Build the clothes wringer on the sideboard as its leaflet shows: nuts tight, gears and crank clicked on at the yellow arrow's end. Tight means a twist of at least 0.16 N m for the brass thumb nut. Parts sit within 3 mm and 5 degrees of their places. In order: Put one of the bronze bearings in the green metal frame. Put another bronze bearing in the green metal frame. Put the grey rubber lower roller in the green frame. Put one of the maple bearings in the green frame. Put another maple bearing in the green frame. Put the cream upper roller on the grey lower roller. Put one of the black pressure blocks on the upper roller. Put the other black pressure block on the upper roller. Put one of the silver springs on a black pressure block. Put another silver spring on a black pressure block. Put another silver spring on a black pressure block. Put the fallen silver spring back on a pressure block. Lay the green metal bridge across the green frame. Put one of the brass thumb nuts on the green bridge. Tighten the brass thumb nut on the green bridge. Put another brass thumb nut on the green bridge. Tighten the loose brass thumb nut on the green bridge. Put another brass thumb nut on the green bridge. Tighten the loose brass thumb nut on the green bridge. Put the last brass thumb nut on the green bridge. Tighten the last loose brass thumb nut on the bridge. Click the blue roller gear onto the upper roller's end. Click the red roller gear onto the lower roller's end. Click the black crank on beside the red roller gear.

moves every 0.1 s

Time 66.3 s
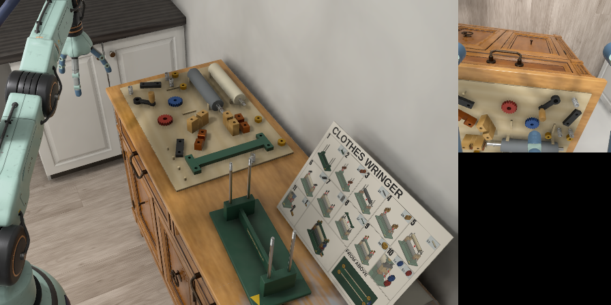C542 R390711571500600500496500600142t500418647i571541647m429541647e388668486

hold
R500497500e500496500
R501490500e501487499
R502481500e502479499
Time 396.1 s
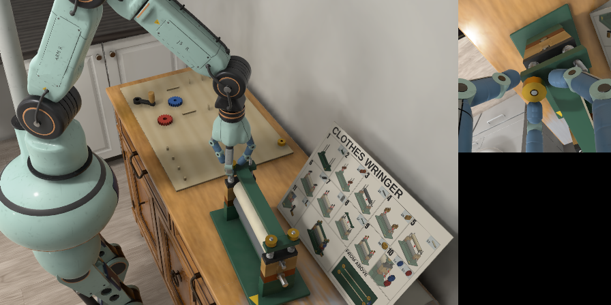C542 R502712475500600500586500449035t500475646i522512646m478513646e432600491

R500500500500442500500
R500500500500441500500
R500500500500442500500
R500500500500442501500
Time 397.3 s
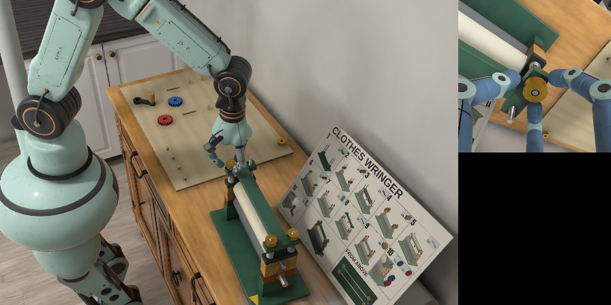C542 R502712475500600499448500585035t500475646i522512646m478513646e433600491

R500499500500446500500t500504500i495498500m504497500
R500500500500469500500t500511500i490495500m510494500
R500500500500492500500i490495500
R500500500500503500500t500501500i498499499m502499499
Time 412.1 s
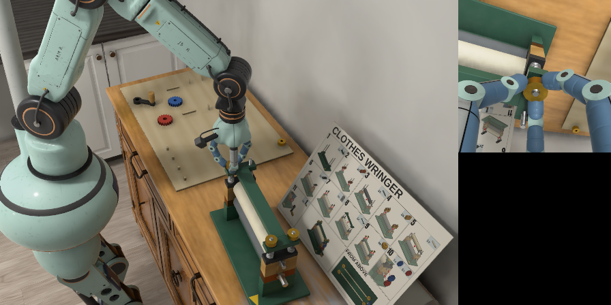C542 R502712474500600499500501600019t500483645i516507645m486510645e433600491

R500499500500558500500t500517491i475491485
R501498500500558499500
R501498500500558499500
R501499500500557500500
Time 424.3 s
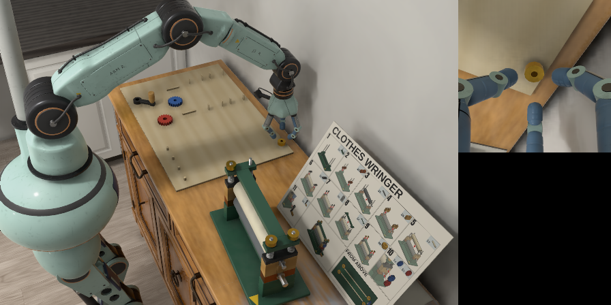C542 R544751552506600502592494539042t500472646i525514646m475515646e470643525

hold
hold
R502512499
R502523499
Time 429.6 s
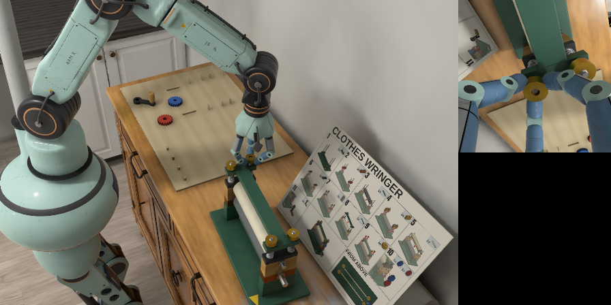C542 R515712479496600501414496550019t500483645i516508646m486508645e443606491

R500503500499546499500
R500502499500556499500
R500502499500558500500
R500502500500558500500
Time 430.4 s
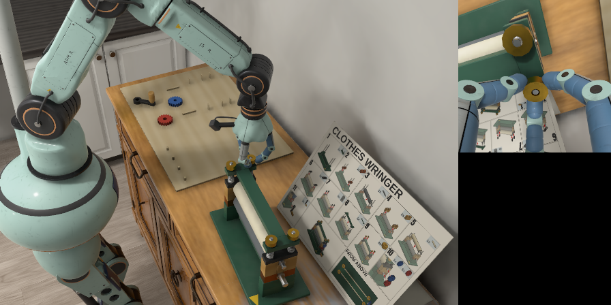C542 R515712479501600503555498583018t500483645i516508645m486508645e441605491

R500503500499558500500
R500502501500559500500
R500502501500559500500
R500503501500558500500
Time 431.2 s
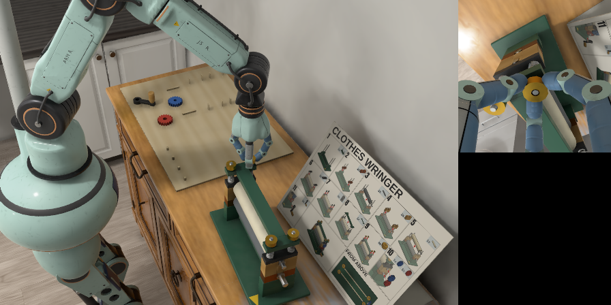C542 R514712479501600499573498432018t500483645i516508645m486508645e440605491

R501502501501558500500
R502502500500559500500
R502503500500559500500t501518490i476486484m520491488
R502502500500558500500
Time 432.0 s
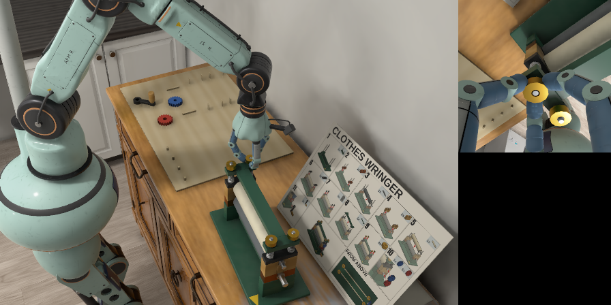C542 R514712479500600499421499439018t500483645i516509645m486508645e441605491

R502503499500555499500t501514493i481489489m516493492
R501501498500536499500t500505498i493496497m506497498
R500499499500512500500t500499500i501500500m499500500
R500500499500481500500t500497500i503501500m498501500
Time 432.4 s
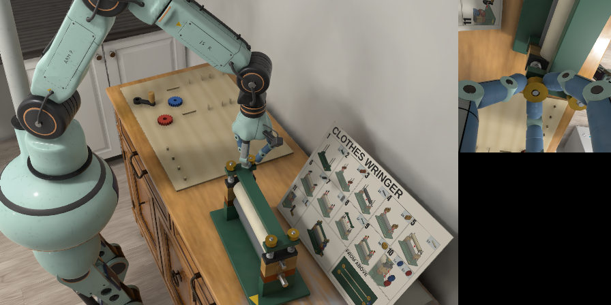C542 R515712479500600500401500487021t500482645i517509646m485508646e441605491

R500500499500455500500t500496500i503501500m497502500
R500500499500443500500t500497500
R500500499500442500500t500499500
R500500500500442500500t500499500i502501500m498502500
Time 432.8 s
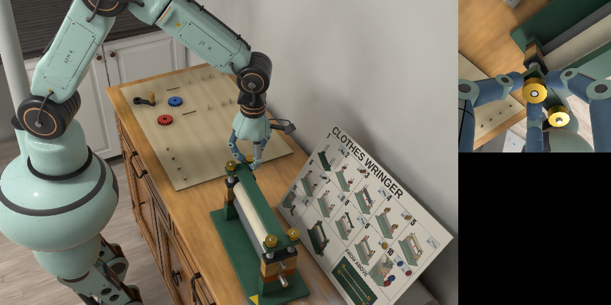C542 R515712479500600500437500422027t500479645i519510646m482510646e441605491

R500500500500441500500t500498501i502502501m497502501
R500500500500441500500
R500500500500441501500t500497501
R500500500500440501500i501501500m498501500
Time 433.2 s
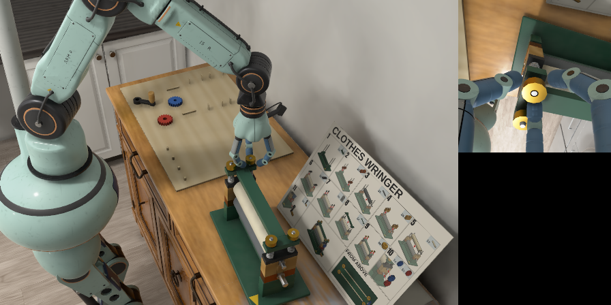C542 R515712479500600500521500402032t500477646i521512647m479512646e441605491

R501500500500441500500
R500499500500442500500
R500499500500442500500
R500500500500442500500
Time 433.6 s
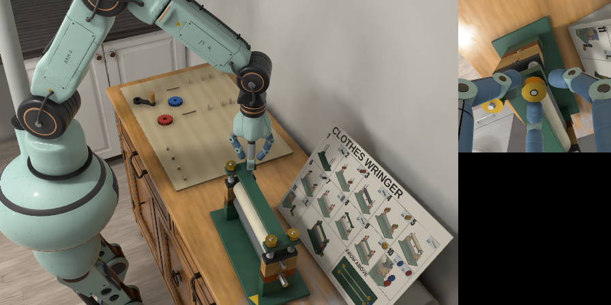C542 R515712479500600500589500454035t500475646i522513646m478513646e441605491

R500501499500441501500
R500500499500442501500
R500500500500441500500
R500500501500441500500
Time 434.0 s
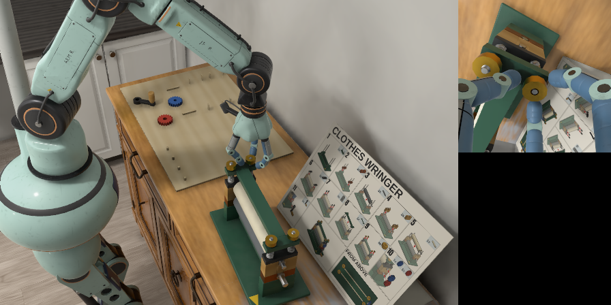C542 R515712479500600500592500540035t500475646i522513646m478513646e441605491

R500500501500441500500
R500500500500441500500
R500500499500441500500
R500500500500442500500
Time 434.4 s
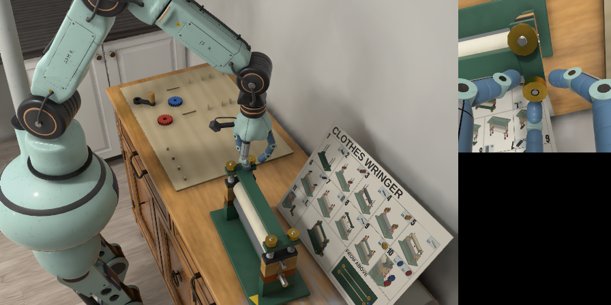C542 R515712479500600500527500596035t500475646i522513646m478513646e441605491

R500500500500441500500
R500500500499441500500
R500500500499441500500
R500500501500442500500
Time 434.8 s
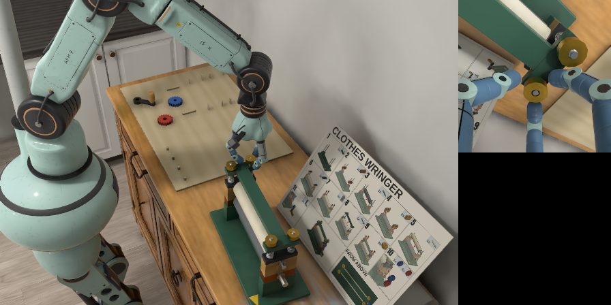C542 R515712479500600500442500582035t500475646i522513646m478513646e441605491

R500500500500446500500t500505500i495497500m505497500
R500500500500468500500t500511500i490494500m510494500
R500500500500492500500t500511500i490494500
R500501500500503500500t500503499i496498498m504498498
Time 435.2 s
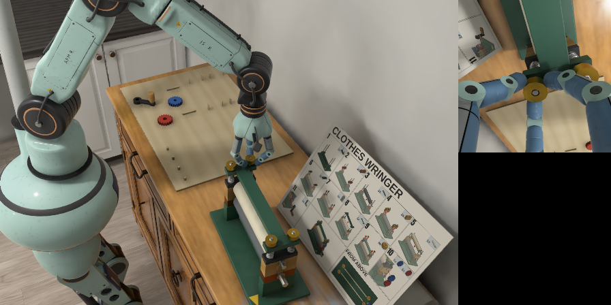C542 R515712479500600500410500544022t500482647i517510648m483510647e441605491

R500501500500505500500t500507496i488493493m511494493
Rt500515491i479488486m521488486
Rt500519489i475486483m524486483
Rt500518490m523486485
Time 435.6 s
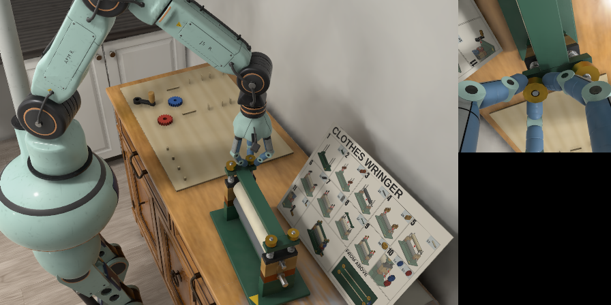C542 R515712479500600500412500548019t500484645i516509646m485508645e441605491

hold
Rm523487485
hold
hold
R500499499
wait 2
R500499499500524500500
R500498499500548500500
R500498499500557500500
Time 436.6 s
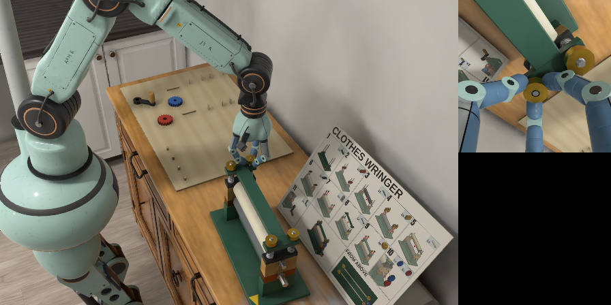C542 R515712479500600500443500582019t500484645i516509646m485509645e441605491

R500499500500558500500
R500499500500557500500
R500499500500557500500
R500499500500558500500
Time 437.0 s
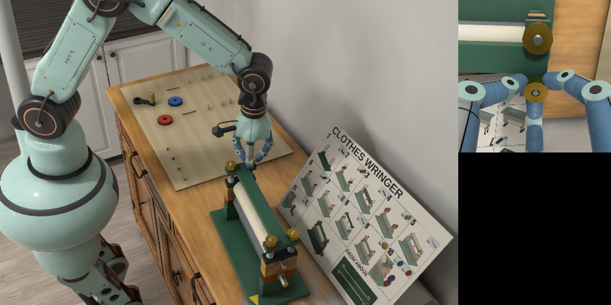C542 R515712479500600500526500596019t500484645i516508646m485508645e441605491

R500498500500558500500m522488486
R500498500500557500500
R500499501500558499500
R500499501500558499500
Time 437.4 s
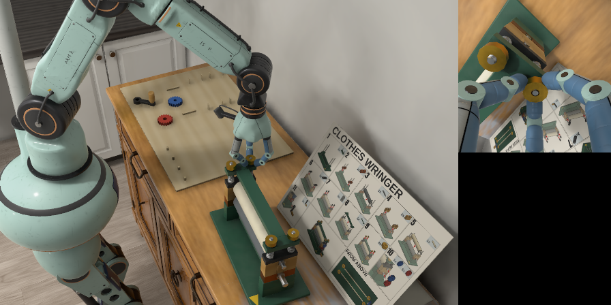C542 R515712479500600500591500542019t500483645i516508646m485508645e441605491

R500499501500558500500
R500499501500557500500
R500499501500558500500
R501499500500558500500
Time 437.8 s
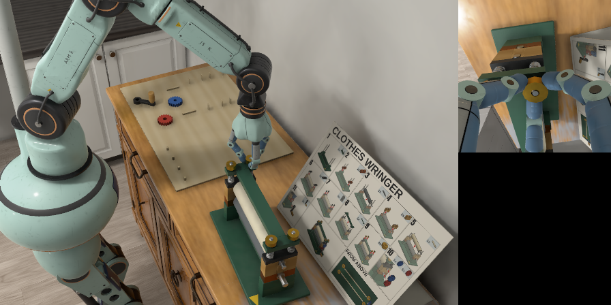C542 R514712479500600500591500458019t500483645i516508646m485508645e441605491

R501499500500558500500
R501499500500558499500i474488483
R501498500500558499500
R501498500500558500500
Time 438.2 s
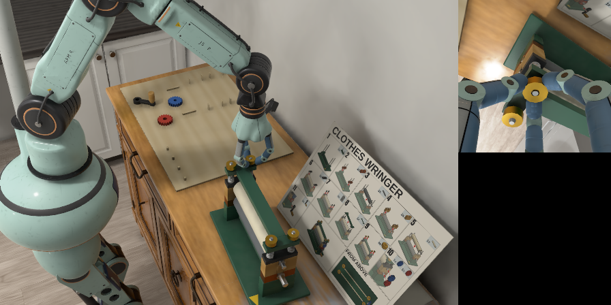C542 R514712479500600500527500404019t500483645i516508646m485508645e441605491

R501498499500558500500
R501498499500558500500
R501498499500558500500
R501498499499557500500
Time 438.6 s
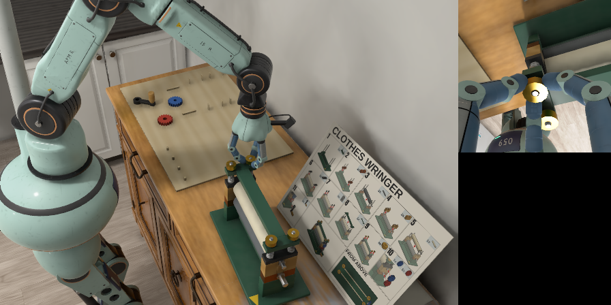C542 R515712479500600500443500418019t500483645i516508646m485508645e441605491

R501498499499558499500
R501498499500558499500
R501498499500553500500t500513493i481490489m518492490
R500498499500535500500t500505498i493496497m506497497
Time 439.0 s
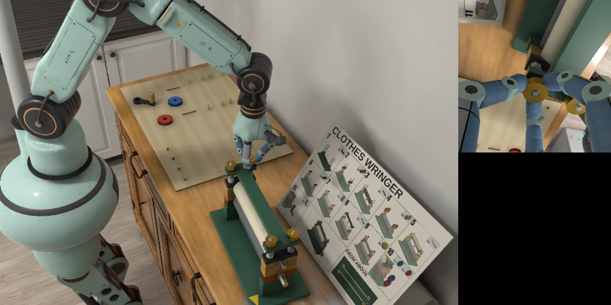C542 R515713479500600500401500484019t500483645i516509646m485508646e441605491

R500499499500511500500t500499500i501500500m499500500
R500499499500480500500t500497500i502502500m497501500
R500499499500455500500t500495500i504502500m496502500
R500500499500443500500
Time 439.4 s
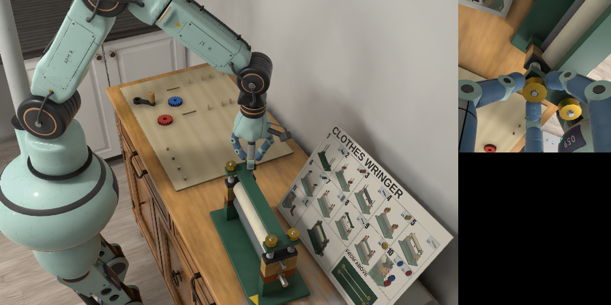C542 R515712479500600500415500447027t500479646i519511646m481510646e441605491

R500501500500441500500
R500501500500441500500t500498500i502501500m499501500
R500500500500441500500t500498500m499502500
R500500500500441500500t500498501i501501500m499502501
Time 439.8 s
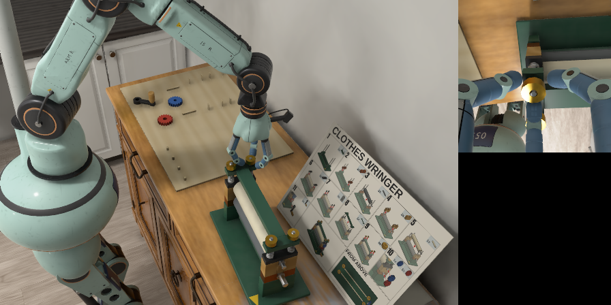C542 R515712479500600500487500401032t500476646i521512646m479512646e441605491

R500500500500441500500t500498501i501501500
R500500500500441500500
R501499500500442500500m499500500
R500499500500441500500
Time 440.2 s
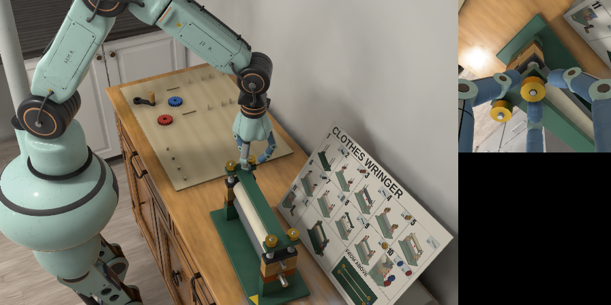C542 R515712479500600500569500427034t500475647i522512646m478513647e441605491

R500500500500441500500
R500500500500441500500
R500500500500441500500
R500500500500441500500
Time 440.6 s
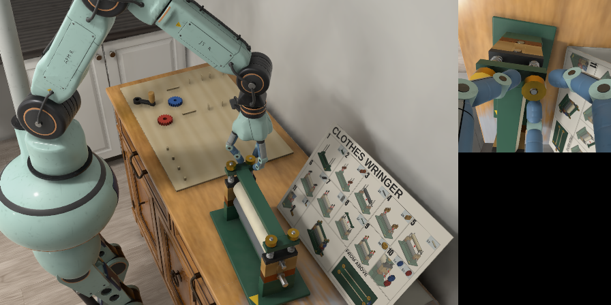C542 R515712479500600500600500508035t500475647i522512646m478513647e441605491

R500501500500442500500
R500501500500441500500
R500500500499442500500
R500499501499442500500
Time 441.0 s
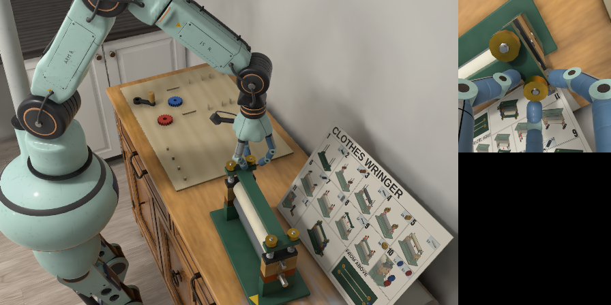C542 R515712479500600500557500582035t500475647i522512646m478513647e441605491

R500499501500441501500
R500500500500442501500
R500500499500442500500
R499500500500441500500
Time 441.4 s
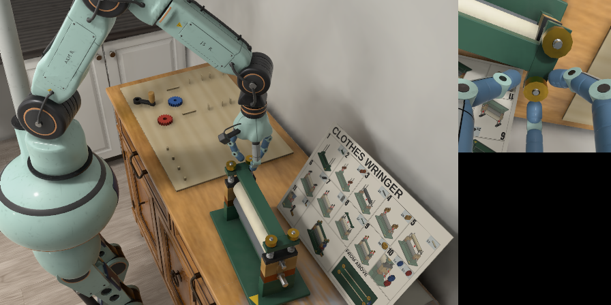C542 R515712479500600500473500596035t500475647i522512646m478513647e441605491

R499500500500442500500
R500500500500441500500
R500500500500445500500t500506500i495498500m505497500
R500500500500467500500t500512500i490495500m511494500
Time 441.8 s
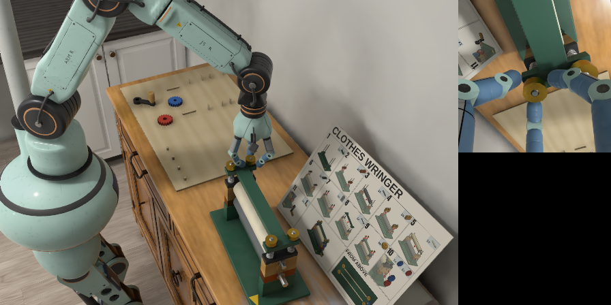C542 R515712479500600500411500546030t500478647i520512646m480511647e441605491

R500500500500491499500i490494500
R500500500500503499500t500506498i493496497m508496497
R500500500500505500500t500512493i484490490m516490490
Rt500519488i476486483m525485482
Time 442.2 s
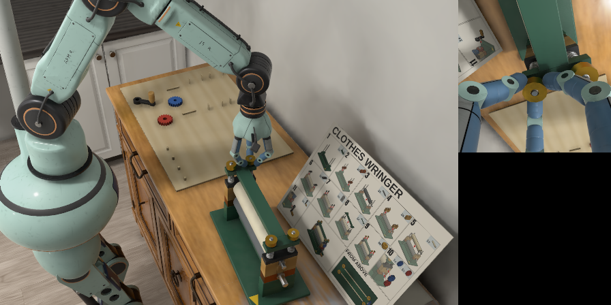C542 R514712479500600500412500548020t500483646i516509646m485509647e441605491

Rt500520488i476486483
Ri476486483m524485483
hold
R500499500500505500500m523484483
R500499500500525500500
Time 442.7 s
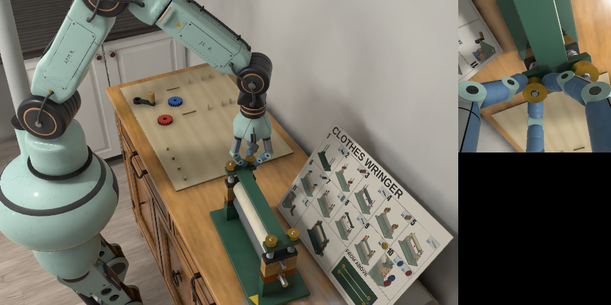C542 R515712479500600500416500554019t500483646i515509646m485510646e441605491

R500499500500545500500
R500499500500555500500
R500499500500558500500
R500499500500558500500
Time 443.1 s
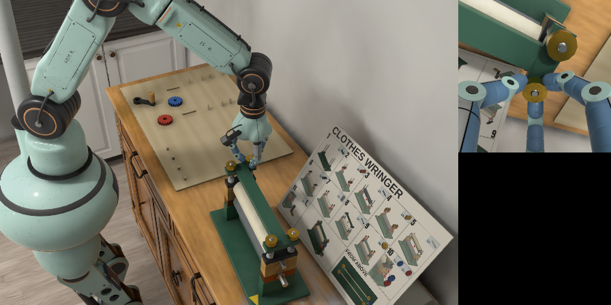C542 R514713479500600500483500599019t500483646i515509646m486509646e441605491

R500499500500557500500
R500499500500557500500
R500499500500558500500
R501499500500558500500
